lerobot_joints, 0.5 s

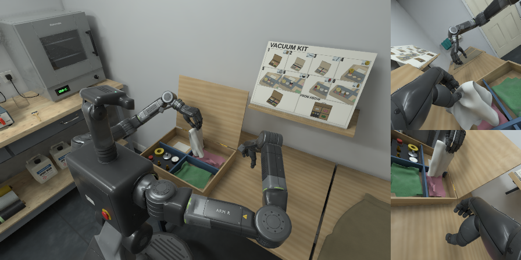R joints 87 74 -70 101 105 -69 -25, 470 -332 188, 0 0 -100, 64 77 0, 58, tips 15 10 125, 21 83 125, 4 83 125, -12 83 122, -28 86 110. L joints 69 23 -43 85 103 -71 -43, 512 -11 220, 0 -47 -88, 0 88 -47, 0, tips 15 -39 124, 21 -55 125, 4 -52 127, -13 -48 122, -28 -49 110. Torso joints 246. Base. Camera -216 -576 903, 63 49 -60, 58 -81 -6
{"right_j1.pos": 87.3, "right_j2.pos": 74.4, "right_j3.pos": -70.0, "right_j4.pos": 101.3, "right_j5.pos": 105.2, "right_j6.pos": -69.0, "right_j7.pos": -24.6, "right_grip.pos": 61, "right_thumb_x.pos": 15.0, "right_thumb_y.pos": 10.2, "right_thumb_z.pos": 124.5, "right_index_x.pos": 21.1, "right_index_y.pos": 83.3, "right_index_z.pos": 125.3, "right_middle_x.pos": 3.7, "right_middle_y.pos": 83.5, "right_middle_z.pos": 125.0, "right_ring_x.pos": -12.2, "right_ring_y.pos": 83.5, "right_ring_z.pos": 121.7, "right_little_x.pos": -27.8, "right_little_y.pos": 86.0, "right_little_z.pos": 109.5, "left_j1.pos": 68.6, "left_j2.pos": 23.4, "left_j3.pos": -42.7, "left_j4.pos": 84.6, "left_j5.pos": 103.2, "left_j6.pos": -71.4, "left_j7.pos": -42.5, "left_grip.pos": 0, "left_thumb_x.pos": 15.0, "left_thumb_y.pos": -38.9, "left_thumb_z.pos": 123.8, "left_index_x.pos": 21.2, "left_index_y.pos": -55.3, "left_index_z.pos": 125.0, "left_middle_x.pos": 3.7, "left_middle_y.pos": -52.4, "left_middle_z.pos": 126.9, "left_ring_x.pos": -13.0, "left_ring_y.pos": -48.2, "left_ring_z.pos": 121.9, "left_little_x.pos": -27.9, "left_little_y.pos": -48.7, "left_little_z.pos": 109.7, "t1.pos": 246.2, "forward.pos": 0.0, "left.pos": 0.0, "turn_left.pos": 0.0}

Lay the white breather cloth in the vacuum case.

{"right_j1.pos": 87.3, "right_j2.pos": 74.4, "right_j3.pos": -70.0, "right_j4.pos": 101.3, "right_j5.pos": 105.2, "right_j6.pos": -69.0, "right_j7.pos": -24.6, "right_grip.pos": 61, "right_thumb_x.pos": 15.1, "right_thumb_y.pos": 10.1, "right_thumb_z.pos": 124.5, "right_index_x.pos": 21.1, "right_index_y.pos": 83.1, "right_index_z.pos": 125.3, "right_middle_x.pos": 3.7, "right_middle_y.pos": 83.6, "right_middle_z.pos": 125.0, "right_ring_x.pos": -12.2, "right_ring_y.pos": 83.7, "right_ring_z.pos": 121.7, "right_little_x.pos": -27.6, "right_little_y.pos": 85.3, "right_little_z.pos": 109.4, "left_j1.pos": 66.7, "left_j2.pos": 23.3, "left_j3.pos": -42.9, "left_j4.pos": 84.5, "left_j5.pos": 102.6, "left_j6.pos": -70.6, "left_j7.pos": -44.2, "left_grip.pos": 0, "left_thumb_x.pos": 18.0, "left_thumb_y.pos": -65.2, "left_thumb_z.pos": 111.6, "left_index_x.pos": 20.1, "left_index_y.pos": -41.5, "left_index_z.pos": 118.9, "left_middle_x.pos": 5.0, "left_middle_y.pos": -40.9, "left_middle_z.pos": 121.0, "left_ring_x.pos": -12.6, "left_ring_y.pos": -48.0, "left_ring_z.pos": 122.1, "left_little_x.pos": -27.8, "left_little_y.pos": -48.6, "left_little_z.pos": 109.7, "t1.pos": 246.2, "forward.pos": 0.0, "left.pos": -0.2, "turn_left.pos": 0.0}
